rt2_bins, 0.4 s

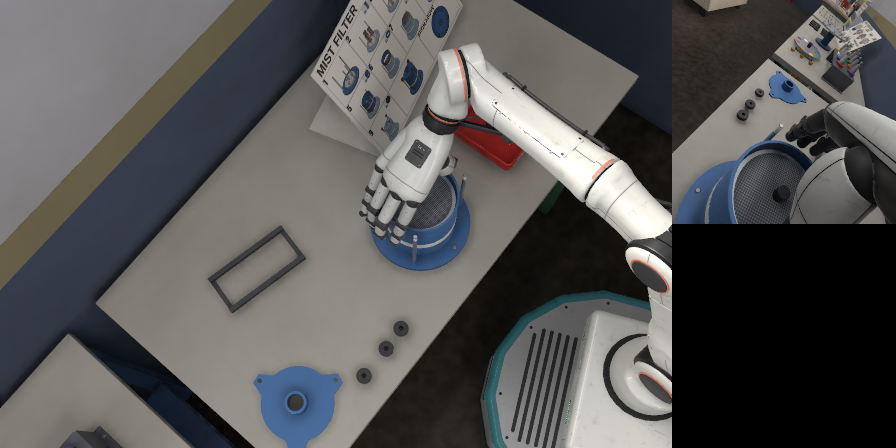R 572 -162 1020, -2 1 -100, 39 92 0, 136, tips 19 -28 170, 31 155 174, 6 161 176, -19 156 171, -40 156 139. Camera 474 298 2308, 18 -27 -95, -95 -29 -9

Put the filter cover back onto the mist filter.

0 128 128 155 128 128 128 0 128 129 129 128 131 127 128 128 128 128 129 128 128 128 128
